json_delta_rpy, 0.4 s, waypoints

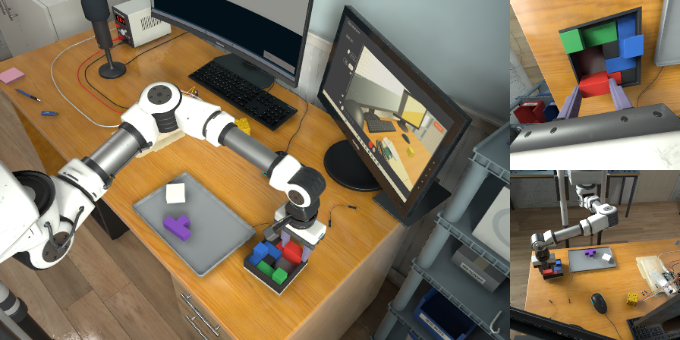R 662 -305 809, -1 0 -100, -4 100 0, 49. Base. Camera 183 -597 1661, 51 46 -73, 68 -73 2

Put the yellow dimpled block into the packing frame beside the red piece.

{"arm": {"position": {"x": 0.0, "y": 0.0, "z": 2.0}, "grip": 0.54}, "base": {"forward": -0.3, "left": 0.0, "turn_left": 0.0}}
